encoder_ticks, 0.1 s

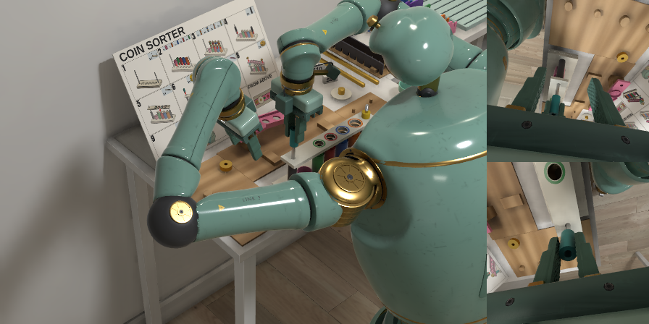R joints 123 -8 -81 93 -112 117 154, 370 117 176, 0 0 -100, -100 0 0, 20. L joints 128 76 -80 130 162 -113 9, 373 250 210, 1 -34 -94, 100 0 0, 55. Torso joints 184. Base. Camera -605 1068 1241, 59 -49 -64, -64 -77 0
3450,1953,1126,3104,774,3380,3798,20,3506,2910,1136,3533,3891,767,2145,55,184,0,0,2048

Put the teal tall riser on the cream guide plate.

3443,1954,1121,3111,770,3374,3805,17,3506,2910,1136,3532,3891,767,2145,55,184,0,0,2048
